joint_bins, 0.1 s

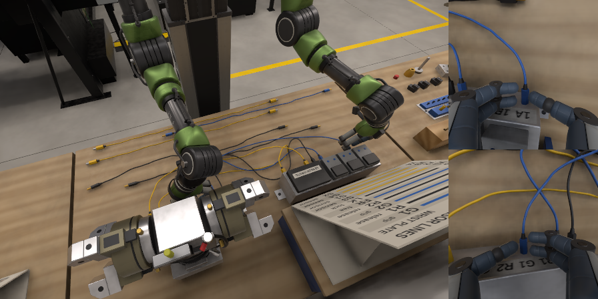R joints -6 9 77 -31 -91 -87, 498 -214 48, -8 14 -99, -4 99 15, 14, tips 0 -16 128, 12 16 131, -12 16 132. L joints 14 10 75 -31 -78 -105, 505 366 48, -6 -15 -99, 7 99 -15, 14, tips 0 16 128, 12 -15 131, -12 -16 132. Torso joints 818. Base. Camera 756 -206 691, -52 18 -84, 35 94 -1

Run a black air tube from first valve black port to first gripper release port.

133 124 135 131 121 134 44 128 128 128 128 128 128 128 128 128 129 125 134 129 118 137 43 128 128 128 128 128 128 128 128 128 128 128 128 128
